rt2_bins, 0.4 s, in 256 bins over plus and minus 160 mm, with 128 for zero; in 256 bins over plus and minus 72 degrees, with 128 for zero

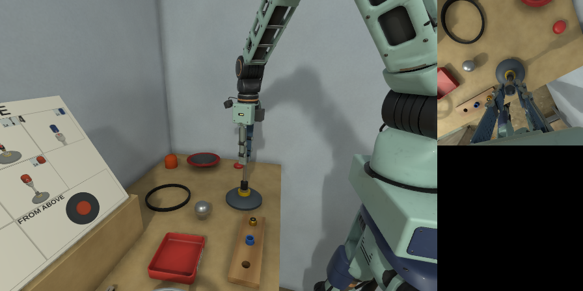R 398 -152 173, 1 0 -100, -26 -97 0, 28. Base. Camera 315 495 455, 25 -90 -35, -97 -26 -1

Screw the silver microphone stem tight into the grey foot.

0 128 128 128 128 129 142 177 128 128 128
